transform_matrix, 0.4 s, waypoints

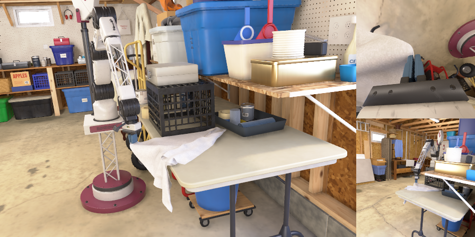R 136 -801 752, 0 0 -100, -64 77 0, 3. Camera -3 -2274 1270, 25 93 -27, 96 -28 -6
matrix: -0.766 -0.643 -0.001 0.136 -0.643 0.766 0.003 -0.801 -0.002 0.003 -1.000 0.752; gripper: 0.003

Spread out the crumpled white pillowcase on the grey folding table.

matrix: -0.766 -0.643 -0.001 0.136 -0.643 0.766 0.003 -0.801 -0.001 0.003 -1.000 0.752; gripper: 0.033
